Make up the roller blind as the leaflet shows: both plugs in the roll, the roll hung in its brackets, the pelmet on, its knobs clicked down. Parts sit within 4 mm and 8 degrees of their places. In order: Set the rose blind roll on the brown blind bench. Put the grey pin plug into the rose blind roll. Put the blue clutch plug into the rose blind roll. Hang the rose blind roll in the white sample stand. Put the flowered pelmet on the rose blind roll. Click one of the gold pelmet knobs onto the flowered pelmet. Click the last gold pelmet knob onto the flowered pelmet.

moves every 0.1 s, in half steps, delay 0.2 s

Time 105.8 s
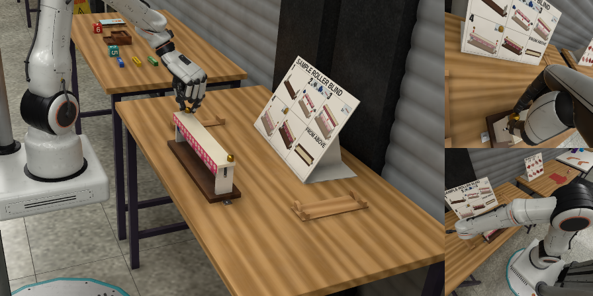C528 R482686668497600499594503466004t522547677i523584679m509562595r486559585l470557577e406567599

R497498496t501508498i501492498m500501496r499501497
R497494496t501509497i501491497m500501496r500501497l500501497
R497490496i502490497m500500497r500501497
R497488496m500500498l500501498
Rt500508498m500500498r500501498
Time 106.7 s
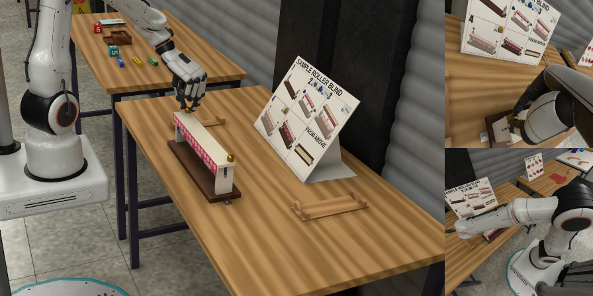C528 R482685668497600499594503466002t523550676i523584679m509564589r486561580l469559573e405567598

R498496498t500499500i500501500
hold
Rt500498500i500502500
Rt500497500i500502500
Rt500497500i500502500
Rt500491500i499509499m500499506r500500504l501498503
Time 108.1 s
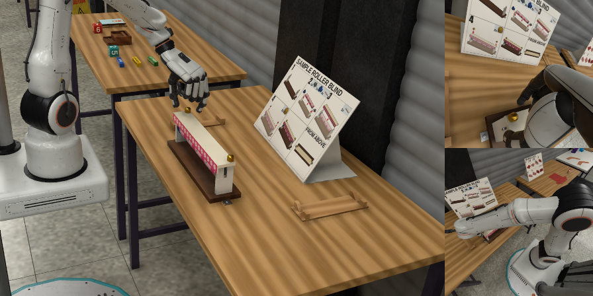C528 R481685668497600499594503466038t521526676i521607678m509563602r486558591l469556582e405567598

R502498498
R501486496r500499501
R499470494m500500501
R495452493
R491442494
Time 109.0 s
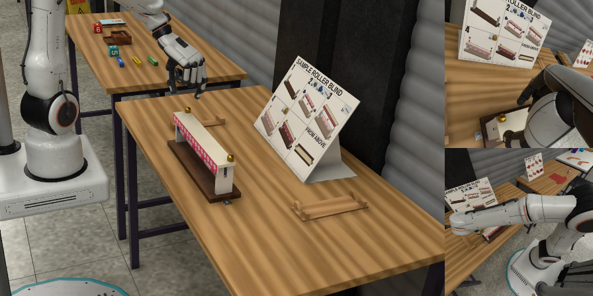C528 R479670667497600500594503466038t521525677i521608678m509562606r486557594l470556585e401566591

R468436484
R477450486
R486470491
hold
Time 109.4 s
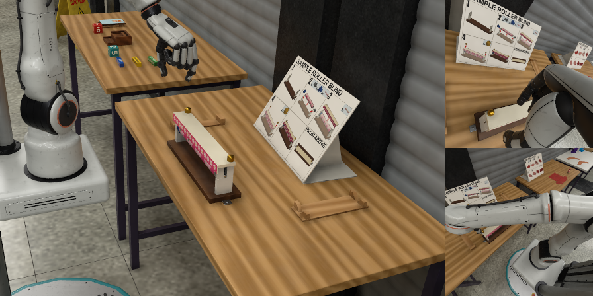C528 R472656664498600500594502466038t521525677i521608678m509562606r486557594l470556585e395565581

R500498498
hold
hold
hold
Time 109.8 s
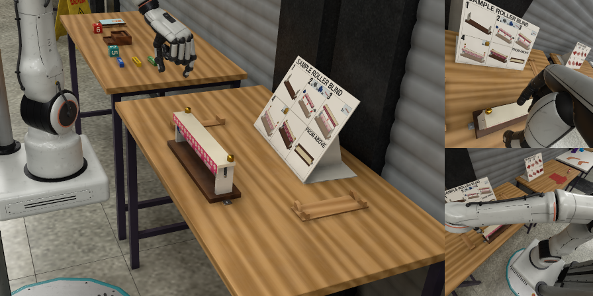C528 R470652663497600499594503466038t521525677i521608678m509562606r486557594l470556585e394565579

hold
hold
hold
hold
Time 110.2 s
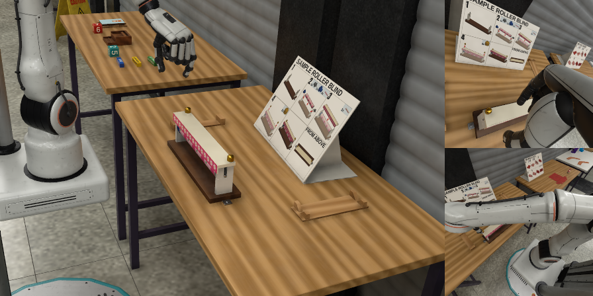C528 R470652663497600499594503466038t521525677i521608678m509562606r486557594l470556585e394565579

hold
hold
hold
hold
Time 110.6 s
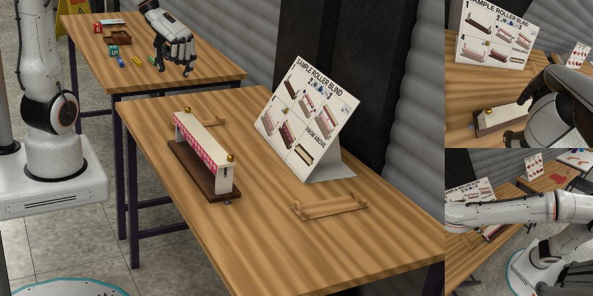C528 R470652663497600499594503466038t521525677i521608678m509562606r486557594l470556585e394565579

done
